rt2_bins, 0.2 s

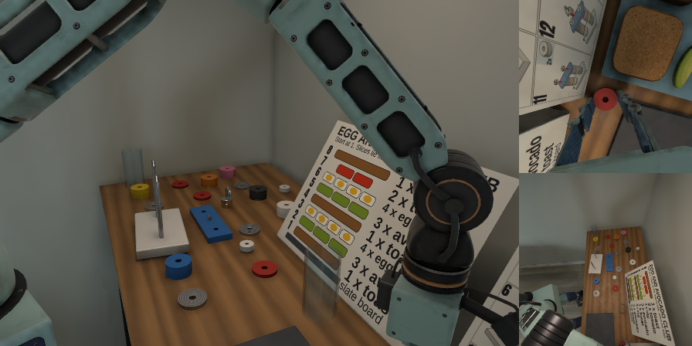R 390 -374 30, 0 0 -100, -99 -17 0, 50. Base. Camera 9 -483 452, 68 65 -34, 69 -73 1

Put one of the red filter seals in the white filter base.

0 130 147 149 128 128 133 185 128 128 128
